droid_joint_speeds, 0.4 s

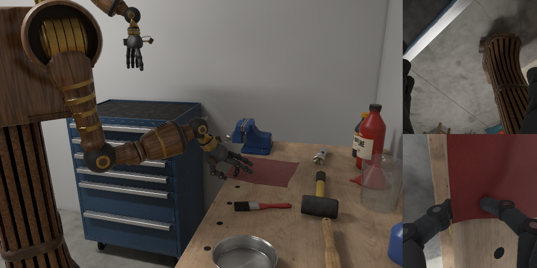R joints 4 -1 98 -6 -71 39, 583 -247 7, 51 -8 -86, 66 -61 44, 23, tips 0 -21 143, 23 86 141, 0 19 144, -23 86 141. L joints -12 140 121 -49 56 -66, 435 370 377, 0 0 -100, 0 -100 0, 126, tips 0 76 145, 23 -74 147, 0 -74 147, -23 -74 147. Torso joints 891. Camera -17 -1232 534, 42 86 -30, 89 -45 -3

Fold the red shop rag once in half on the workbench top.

[-0.15, -0.06, 0.08, -0.12, 0.31, -0.08, 0.95, 0.000, -0.003, 0.002, 0.000, 0.006, -0.003, 0.000, 0.009, 0.005, 0.000, 0.006, -0.003, 0.00, -0.01, 0.00, -0.01, 0.00, 0.00, 0.00, 0.000, 0.000, 0.000, 0.000, 0.000, 0.000, 0.000, 0.000, 0.000, 0.000, 0.000, 0.000, 0.000]
